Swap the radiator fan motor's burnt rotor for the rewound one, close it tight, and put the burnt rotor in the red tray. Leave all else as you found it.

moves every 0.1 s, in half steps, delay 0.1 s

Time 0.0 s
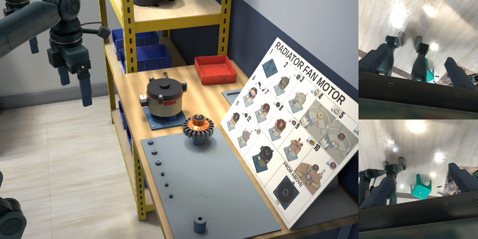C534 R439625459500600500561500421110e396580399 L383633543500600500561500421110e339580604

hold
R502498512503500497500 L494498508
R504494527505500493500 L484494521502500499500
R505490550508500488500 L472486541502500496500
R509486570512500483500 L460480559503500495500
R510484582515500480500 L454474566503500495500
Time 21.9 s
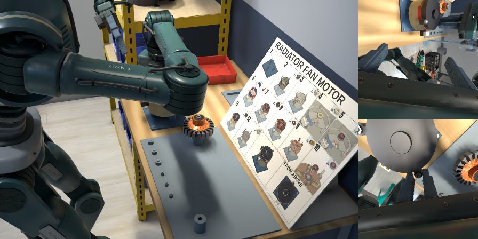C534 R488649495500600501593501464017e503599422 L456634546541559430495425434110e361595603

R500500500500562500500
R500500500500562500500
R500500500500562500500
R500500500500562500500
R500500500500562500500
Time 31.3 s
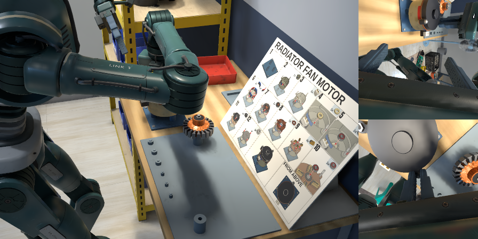C534 R488649495500600500596500472010e504598422 L456634546541559430495425434110e361595603

R500500500500500500508
hold
hold
hold
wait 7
R500500500500514500500
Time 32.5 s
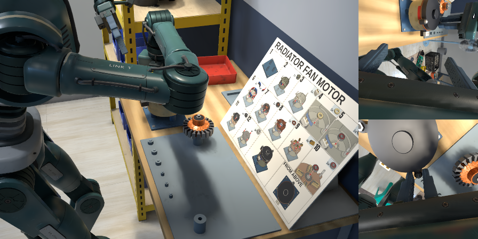C534 R488649495500600500596500472018e504598422 L456634546541559430495425434110e361595603

R500500500500538500500
R500500500500556500500
R500500500500562500500
R500500500500562500500
R500500500500562500500
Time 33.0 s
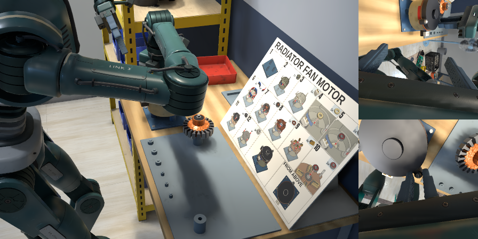C534 R488649495500600500580500440018e503599422 L456634546541559430495425434110e361595603

R500500500500562500500
R500500500500562500500
R500500500498562501500
R500500500500562503500
R500500500501562502500
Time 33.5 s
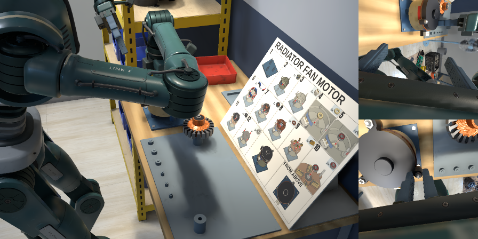C534 R488649495500600500534500406018e503601422 L456634546541559430495425434110e361595603

R500500500500562500500
R500500500500562500500
R500500500500562500500
R500500500500562500500
R500500500500562500500
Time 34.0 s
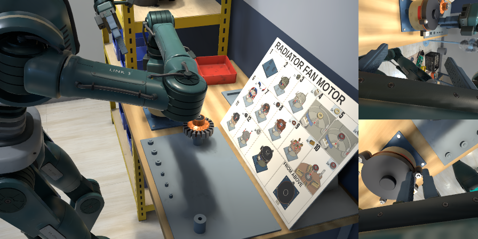C534 R488649495499600501476501403018e503602422 L456634546541559430495425434110e361595603

R500500500500562500500
R500500500498562501500
R500500500498562501500
R500500500500562500500
R500500500500562500500
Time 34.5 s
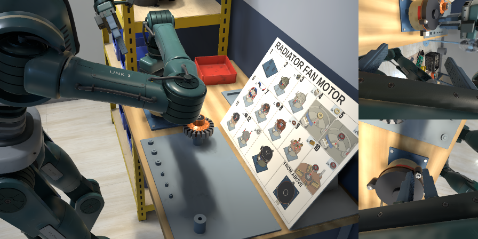C534 R488649495499600500427500432018e502604422 L456634546541559430495425434110e361595603

R500500500500562500500
R500500500500562500500
R500500500500562500500
R500500500500562500500
R500500500500562500500
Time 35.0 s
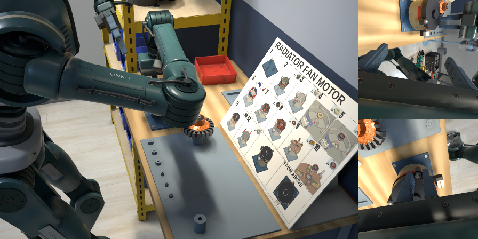C534 R488649495499600501401500483018e502606422 L456634546541559430495425434110e361595603

R500500500500564500500
R500500500498550501500
R500500500498524501500
hold
hold
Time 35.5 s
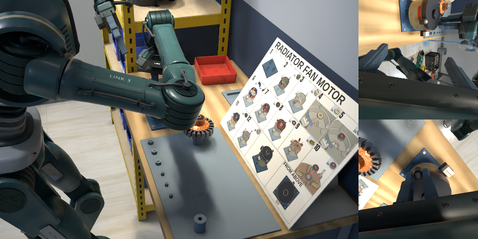C534 R488649496499600501404499529018e502608422 L456634546541559430495425434110e361595603

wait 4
R500500500500500500495
hold
hold
R500500500500500500496
hold
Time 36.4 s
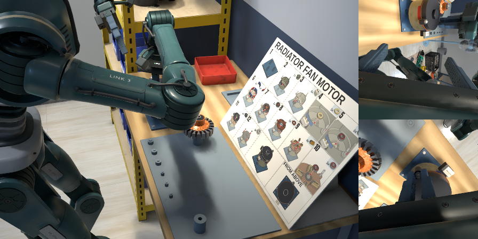C534 R488649496499600500404499528013e502608422 L456634546541559430495425434110e361595603

R500500500500500500497
hold
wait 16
R500500500502482499500
R500500500502450499500
R500500500500428500500
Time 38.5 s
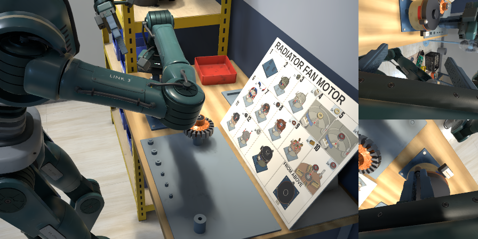C534 R488649495500600501402500519010e502608422 L456634546541559430495425434110e361595603

R500500500500420500500
R500500500500420500500
R500500500500420500500
R501500502500420500500
R501500502500420500500
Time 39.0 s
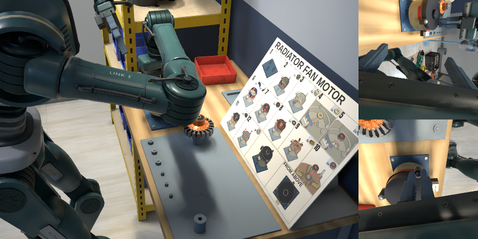C534 R488649495499600500415500447010e502605422 L456634546541559430495425434110e361595603

R501500502502420499500
R500500500502420499500
R500500500502420499500
R500500500500420500500
R500500500500420500500
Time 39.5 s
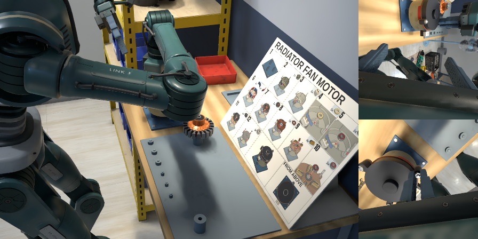C534 R488649495499600501473501404010e503602422 L456634546541559430495425434110e361595603

R500500500500420500500
R500500500502420499500
R500500500502418499500
R500500500500420500500
R500500500500420500500
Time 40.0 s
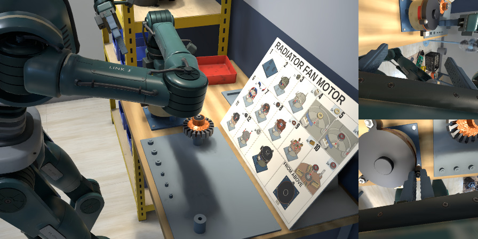C534 R488649495499600501546501411010e503600421 L456634546541559430495425434110e361595603

R501500502502420499500
R501500502502420499500
R500500500500420500500
R500500500500438500500
R500500500500470500500
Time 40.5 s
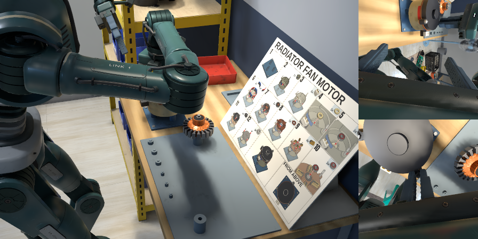C534 R488649495499600500594501465010e504598422 L456634546541559430495425434110e361595603

hold
hold
R500500500500500500500
hold
R500498500
hold
R500500500
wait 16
R500500500500500500508
hold
hold
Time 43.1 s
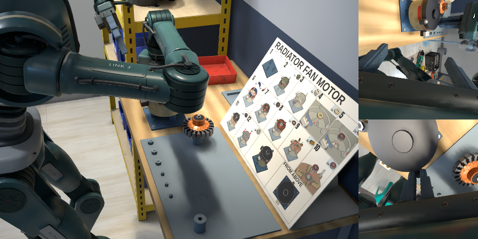C534 R488649495499600500596501472013e504597422 L456634546541559430495425434110e361595603

hold
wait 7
R500500500500506500500
R500500500500528500500
R500500500500550500500
R500500500500562500500
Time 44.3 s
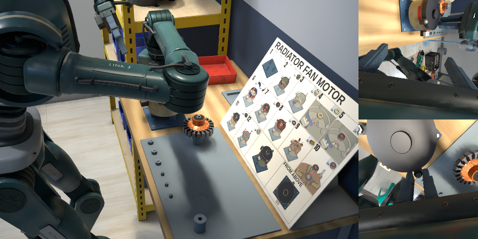C534 R488649495499600500593501464018e504598422 L456634546541559430495425434110e361595603

R500500500500562500500
R500500500498562501500
R500500500498562501500
R500500500500562500500
R500500500500562500500
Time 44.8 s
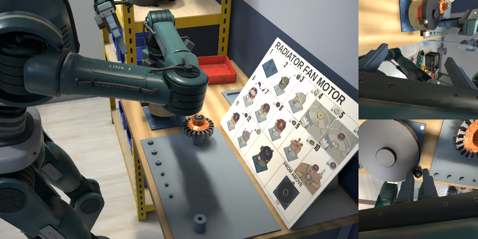C534 R488649495499600500558501419018e503599422 L456634546541559430495425434110e361595603

R500500500500562500500
R498500501500562500500
R498500501500562500500
R500500500500562500500
R500500500500562500500
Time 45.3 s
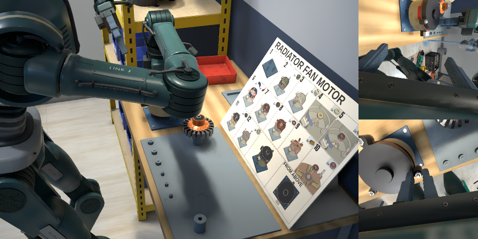C534 R488649495499600500504501400018e503600422 L456634546541559430495425434110e361595603

R500500500500562500500
R500500500500562500500
R500500500500562500500
R500500500500562500500
R500500500501562502500
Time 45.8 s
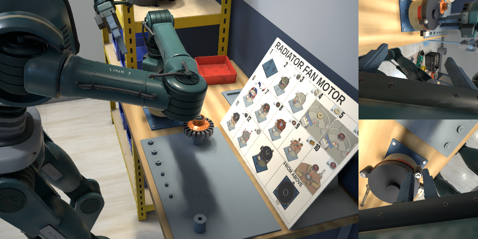C534 R488649495500600501448500414018e503602422 L456634546541559430495425434110e361595603

R502500499501562502500
R502500499500562500500
R500500500499562498500
R500500500498562501500
R500500500498562501500
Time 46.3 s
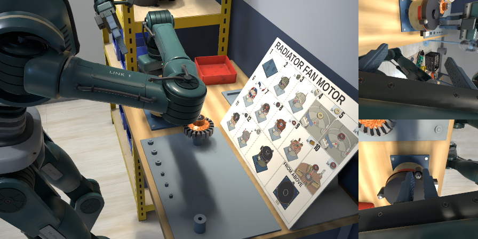C534 R488649495500600501410501457018e502604421 L456634546541559430495425434110e361595603

R501500502500562500500
R501500502500562500500
R500500500500562500500
R500500500500556500500
R500500500500532500500
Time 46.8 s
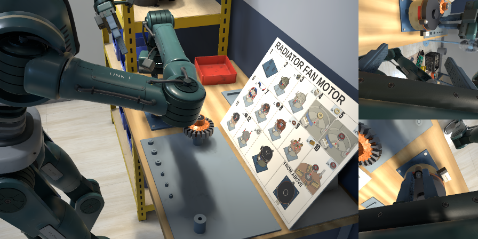C534 R488649495500600501401500514018e502606422 L456634546541559430495425434110e361595603

hold
R500500500500502500500
hold
hold
hold
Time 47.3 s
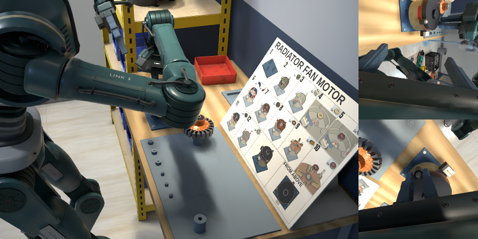C534 R488649495500600501404500528018e502606422 L456634546541559430495425434110e361595603

hold
R500500500500500500495
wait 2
R500500500500500500496
hold
R500500500500500500497
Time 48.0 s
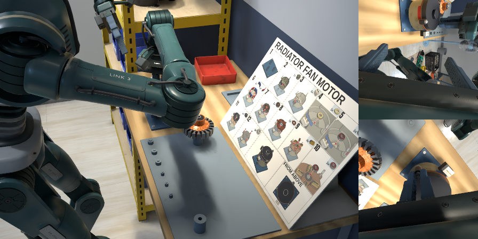C534 R488649495500600501404500528010e502606422 L456634546541559430495425434110e361595603

hold
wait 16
R500500500500492500500
R500500500500462500500
R500500500500434500500
R500500500500424500500
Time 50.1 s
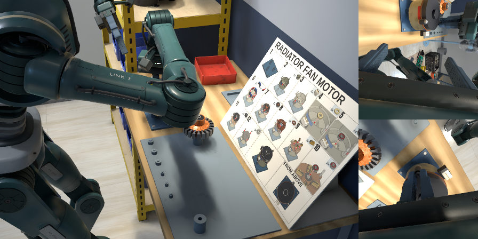C534 R488649495500600501400500509010e502606422 L456634546541559430495425434110e361595603

R500500500502422499500
R500500500502420499500
R500500500500420500500
R500500500500420500500
R500500500500420500500
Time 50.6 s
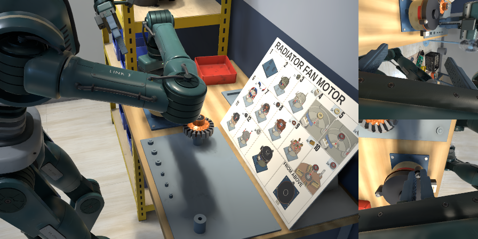C534 R488649495499600501420500440010e503603421 L456634546541559430495425434110e361595603

R500500500500420500500
R500500500500418500500
R500500500502420499500
R500500500502420499500
R500500500500420500500
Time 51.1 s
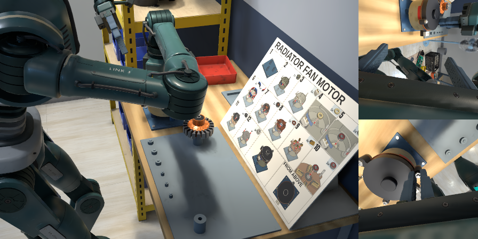C534 R488649495499600501482501402010e503601421 L456634546541559430495425434110e361595603

R500500500500422500500
R500500500502420499500
R500500500502418499500
R500500500500420500500
R500500500500420500500
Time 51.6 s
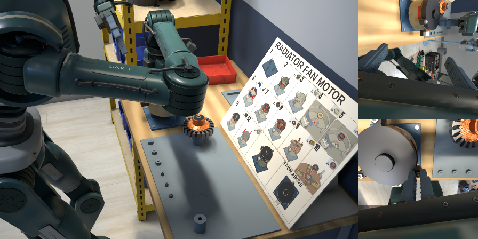C534 R488649495499600501554501416010e503599421 L456634546541559430495425434110e361595603

R500500500500420500500
R500500500502420499500
R500500500502428499500
R500500500500456500500
hold
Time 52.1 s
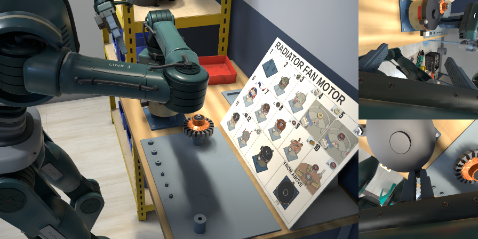C534 R488649495499600501595501470010e504597421 L456634546541559430495425434110e361595603

hold
R500500500500500500500
hold
hold
hold
R500498500
hold
R498496501
R500500500
hold
R500500500
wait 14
R500500500500500500508
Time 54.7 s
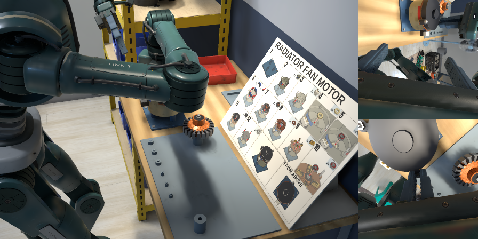C534 R488649495499600500596501472010e504597422 L456634546541559430495425434110e361595603

hold
hold
hold
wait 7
R500500500500514500500
R500500500500538500500
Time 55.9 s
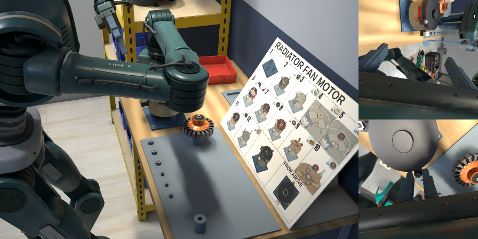C534 R488649495499600500596501471018e504597422 L456634546541559430495425434110e361595603

R500500500500556500500
R500500500500562500500
R500500500500562500500
R500500500500562500500
R500500500498562501500
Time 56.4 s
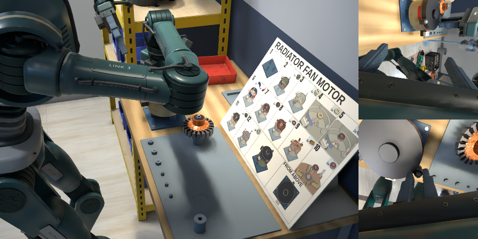C534 R488649495499600501569501428018e504598421 L456634546541559430495425434110e361595603

R500500500498564501500
R500500500500564500500
R500500500500562500500
R500500500501562502500
R501500502501562502500
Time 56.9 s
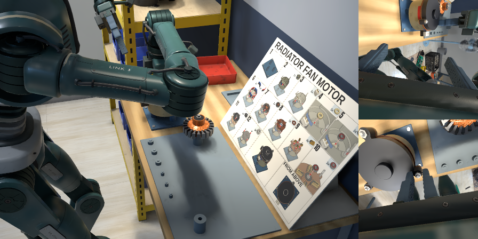C534 R488649495499600501517501402018e503599421 L456634546541559430495425434110e361595603

R501500502500562500500
R500500500500562500500
R498500501500562500500
R500500500500562500500
R500500500498562501500
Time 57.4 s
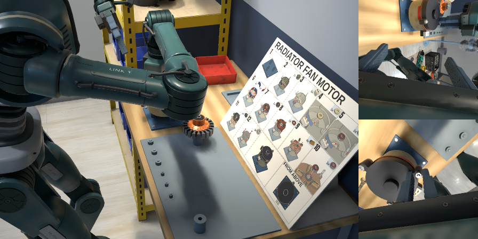C534 R488649495499600502460501408018e503601421 L456634546541559430495425434110e361595603

R500500500498562501500
R500500500500562500500
R500500500500562500500
R499500498500562500500
R500500500500562500500
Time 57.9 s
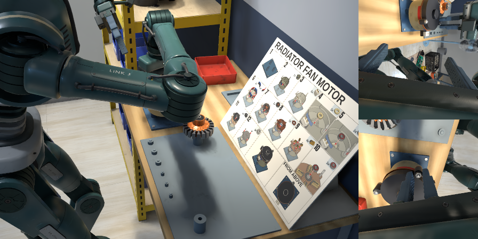C534 R488649495500600501416500445018e503603421 L456634546541559430495425434110e361595603

R502500499500562500500
R502500499500562500500
R500500500500562500500
R498500501500562500500
R498500501498562501500
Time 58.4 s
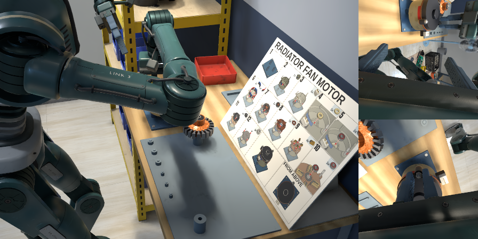C534 R488649495500600501400500500018e502604421 L456634546541559430495425434110e361595603

R500500500498548501500
R502500499500522500500
hold
R501500502
R501500502500500500500
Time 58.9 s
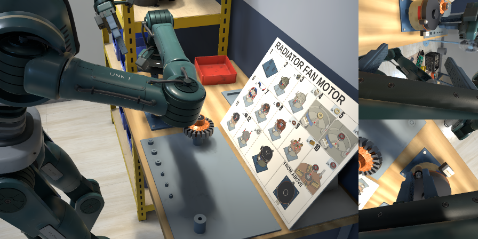C534 R488649495500600501404500527018e502606422 L456634546541559430495425434110e361595603

hold
R500500500
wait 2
R500500500500500500495
hold
R500500500500500500496
hold
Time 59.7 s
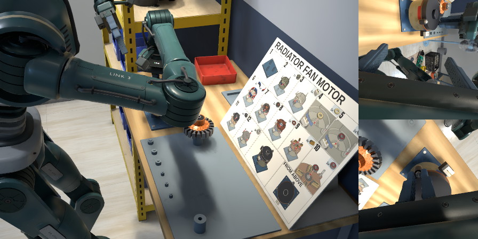C534 R488649496500600501404500527013e502606422 L456634546541559430495425434110e361595603

R500500500500500500497
hold
hold
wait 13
R500500500500482500500
R500500500500450500500
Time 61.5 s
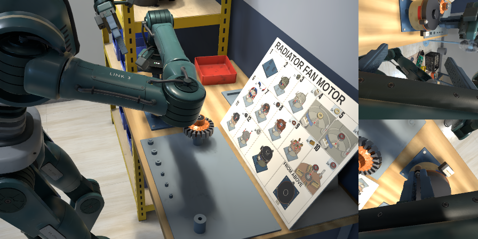C534 R488649496500600501403500526010e502606422 L456634546541559430495425434110e361595603

R500500500500428500500
R500500500500422500500
R500500500502420499500
R500500500502420499500
R500500500500420500500
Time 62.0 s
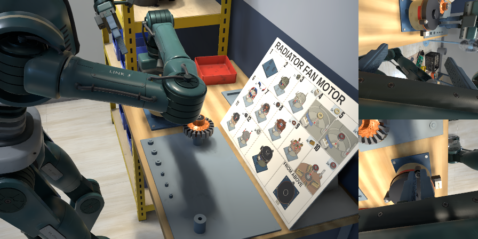C534 R488649495500600502408501460010e503603421 L456634546541559430495425434110e361595603

R500500500500420500500
R500500500502418499500
R500500500502418499500
R500500500499420498500
R500500500499420498500
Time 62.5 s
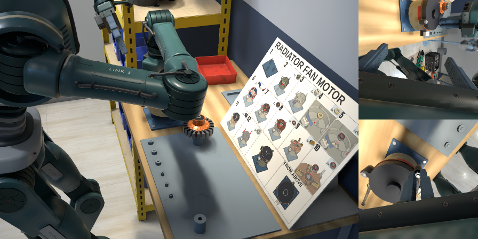C534 R488649495499600502460501408010e503601421 L456634546541559430495425434110e361595603

R500500500500420500500
R500500500500420500500
R500500500502418499500
R500500500502420499500
R500500500500422500500
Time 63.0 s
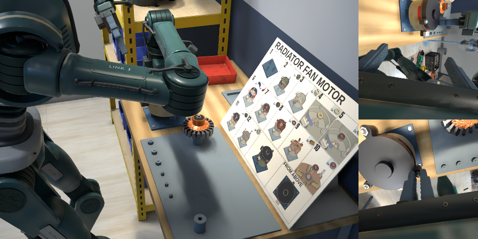C534 R488649495499600501533501406010e503599421 L456634546541559430495425434110e361595603

R500500500500420500500
R500500500500418500500
R500500500500418500500
R500500500500420500500
R500500500500438500500
